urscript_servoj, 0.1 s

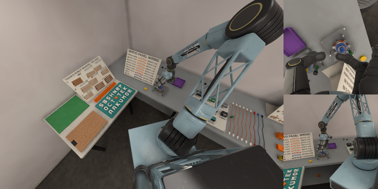R joints 56 40 42 118 -45 38 -82, 588 -220 116, 1 -1 -100, -15 99 -1, 28, tips 0 -27 158, 30 124 157, 0 24 160, -30 119 162. Torso joints 502. Base. Camera 9 187 871, 54 -13 -83, -24 -97 0
servoj([0.9758, 0.6953, 0.7295, 2.0635, -0.7816, 0.6609, -1.4360])
rq_move(208)
set_thumb([0.000, -0.027, 0.158])
set_index([0.030, 0.124, 0.157])
set_middle([0.000, 0.024, 0.160])
set_ring([-0.030, 0.119, 0.162])
set_torso([0.502])
set_base([0.000, 0.000, 0.0000])

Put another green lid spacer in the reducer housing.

servoj([1.0655, 0.7337, 0.7423, 1.9875, -0.7725, 0.7182, -1.5135])
set_ring([-0.030, 0.125, 0.157])
set_torso([0.503])
set_base([0.000, 0.000, -0.0001])
